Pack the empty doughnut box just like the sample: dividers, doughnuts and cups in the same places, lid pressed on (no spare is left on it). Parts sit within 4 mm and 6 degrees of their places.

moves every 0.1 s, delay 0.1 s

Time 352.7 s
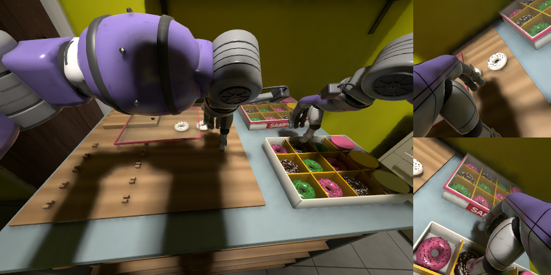C541 R566561328499600500503500600050t515514624i521580626m504579625r488580622e618528251 L508561324499600500515500401080t515500624i524406625m506406625r490460566e436514292

R523500490 L530500490
R523501489 L529500490
R524500489 L529500490
R525500489 L530500489
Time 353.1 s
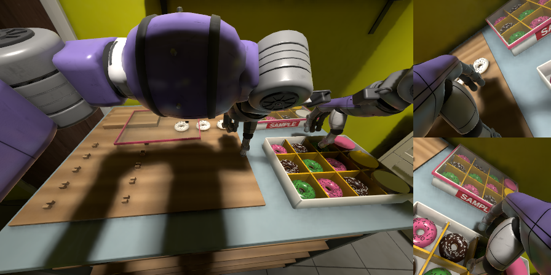C541 R576561323499600500503500600050t515514624i521580626m504579625r488580622e622528241 L521561320499600500516500401080t515500624i524406625m506406625r490460566e449514293

R524500490 L530500489
R524500490 L529500490
R524500489 L529500490
R522500490 L528500490
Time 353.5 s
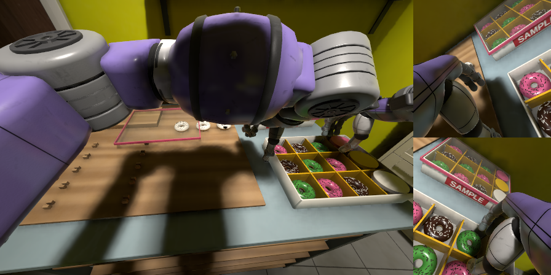C541 R586561319499600500503500600050t515514624i521580626m504579625r488580622e623528231 L533561315499600500516500401080t515500624i524406625m506406625r490460566e462514292

R521500490 L527501491500501499500
R520500491 L526501492
R518500492 L523500493
R516500492500501500500 L521500493
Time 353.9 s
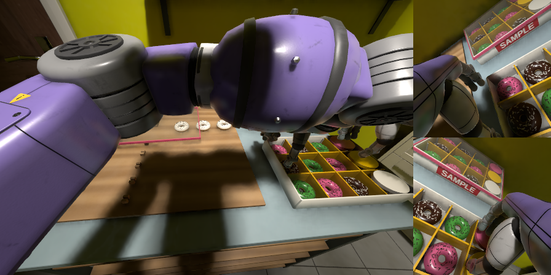C541 R595561315499600500503500600050t515514624i521580626m504579625r488580622e624528223 L544562312500600500515500401080t515500624i524406625m506406625r490460566e472515290

R513500492 L518500494
R509500494 L515500495
R506500496 L512500497
L509500498
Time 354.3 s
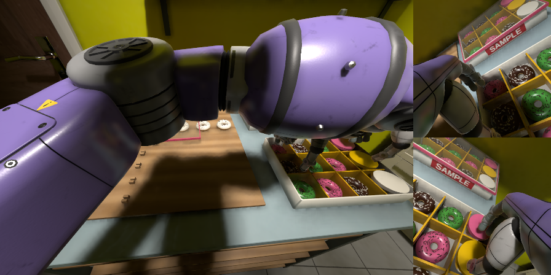C541 R599561313499600500503500600050t515514624i521580626m504579625r488580622e623528219 L551562309500600500515500401080t515500624i524406625m506406625r490460566e479516288

R501500499 L505500499
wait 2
R500500500
hold
R499500501r500501500 L498500500
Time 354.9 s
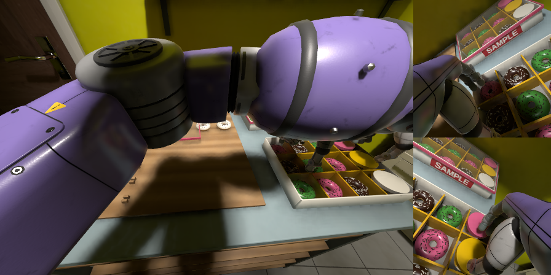C541 R599561312499600500503500600050t515514624i521580626m504579625r488580622e623528218 L552562309500600500515500401080t515500624i524406625m506406625r490460566e480516287

R495500503 L495499501e495495502
R490499505t500498500i500501500m500502500r500502500 L488499503i500501500m500501500e488490503
R484499507 L479499505e480484504
R478499510t500497500i500502500m500503500r500502500 L472500507500499500500t500499500i500502500
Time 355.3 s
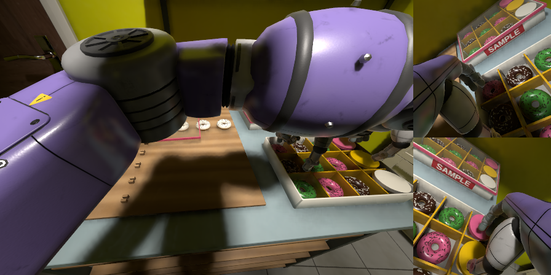C541 R597561314499600500504500600052t515513624i521580626m504580625r488581622e623528222 L549561310500600500515500401079t515500624i524406625m506406625r490460566e475512288

R474501512500499500500 L466501508e468494508
R472500513t500497500i500503500m500503500r500503500 L464500509t500497500i500503500m500501500
R470500514m500502500 L462499510t500499500i500501500
R470499514t500497500i500503500m500503500r500503500 L462499510500499500500t500498500i500502500m500501500
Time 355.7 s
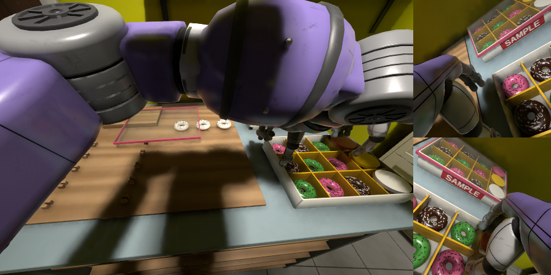C541 R585560319499600500503500600057t515511624i521583626m504583625r488584622e623528233 L534560313500600500515500401076t515499624i524409625m506407625r490460566e460509291

R471500514 L462500510t500499500i500500501m500501500e462498503
R472500513500499500500t500497500i500503500m500503500r500503500 L463500509t500498500i500502500m500501500
R471500513 L464500508t500499500i500501500m500502500
R470501513t500497500i500503500m500503500r500503500 L463501508t500498500i499500500m500501500
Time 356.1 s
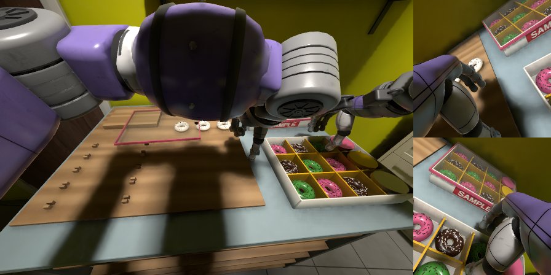C541 R573562325499600500502500600063t515508624i521586626m504586625r488587622e620529245 L518562318500600500516500401073t515497624i524410625m506408625r490460566e444511292

R470500513 L463498509500499501500t500499500i500499500m500502500
R471500512t500497500i500503500m500503500r500503500 L464498509t500498500i500502500m500501500e467499494
R472500512 L464499509t500494500i500505500m500503500r500500499
R470500512501499500500t500497500i500503500m500503500r500503500 L463500509500499500500t500497500i500501500m500501500r500500501
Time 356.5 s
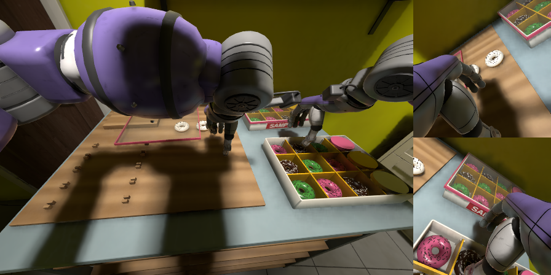C541 R561562330499600500502500600069t515505624i521589626m504589625r487590622e615530258 L503561321500600501517501401070t515495624i524411625m506410625r490460566e429511290

R469500512 L463501510t500501500m500501500r500500501e466502489
R470500512t500497500i500503500m500502500r500503500e483498528 L464500509t500502500i500499500m500501500
R471499512500499500500 L465499509t500501500i500501500
R471498511t500497500i500502500m500502500r500502500 L466499509500499500500t500498500
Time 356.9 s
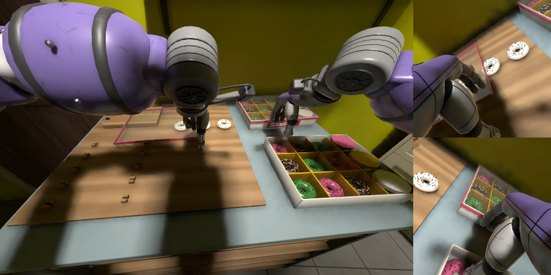C541 R548560335500600500501500600075t515502624i521592626m504592625r487593622e608528269 L487560325500600500518501402068t515494624i524412625m506412625r490460566e415511284

R470501511m500502500 L464501509t500492500i500503500m500503500r500500498
R469501512t500497500i500502500m500503500r500502500 L463500508t500498500i500501500m500501500r500500499
R469500512500499500500 L462499508500499500500t500492500i500505500m500505500r500500498e471502481
R469500512t500498500i500503499m500503500r500503500 L462500508500498500500t500502500i500501500m500501500r500500501
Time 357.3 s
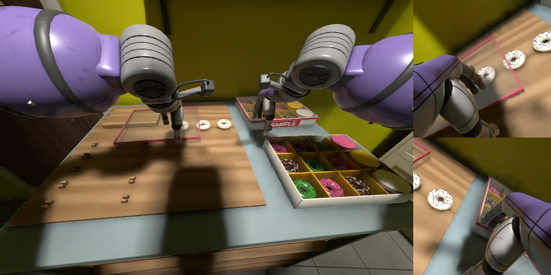C541 R535561340500600500500500600081t515499624i521594626m504595625r487595622e599528280 L472560328500600500519500402061t515490624i523414625m506414625r490460565e403514278

R471500511r500502500 L463501508
R470502511t500498500i500503500m500502500r500502500 L463502508i500499500m501500500
R470499510501499500500 L464500509500499500500t500501500
R470499510t500498500i500502500m500502500r500502500 L463500509t500497500i500502500m500501500
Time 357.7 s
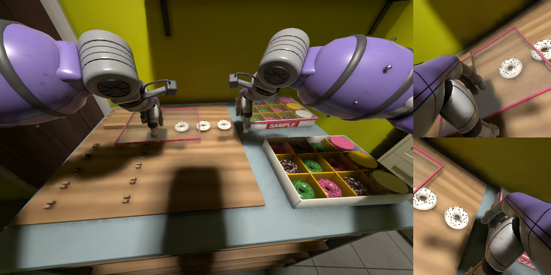C541 R522562345500600500499500600086t515496624i521598625m504597625r487597622e588529289 L456562332500600500520500402061t515491624i524415625m507415625r490460566e393517270

R471500509r500502500 L463501508500499500500t500492500i500504500m499503500r500500498e482503482
R471501510500499500500t500498500i500502500m500503500r500503500 L463501508500499500500t500498500i500501500m499501500r500501500
R470501511m500502500 L463500508500498500500t500502500m500501500r500500501
R469500512t500498500i500502500m500502500r500502500 L463499508t500503500i501500500m500501500r500500501
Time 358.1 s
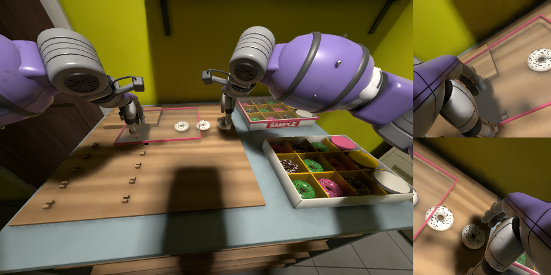C541 R510561349500600500498500600091t515494624i521600625m504600625r487600622e577528295 L440561336500600500522500402054t515486625i524418625m506417625r490460565e386519262

R469500512 L462499509i500501500
R472502510t500499500m500501500r500501500 L465501509
R476506507500499500500m500501500 L471506508500499500500e493502490
R482509505 L478509506
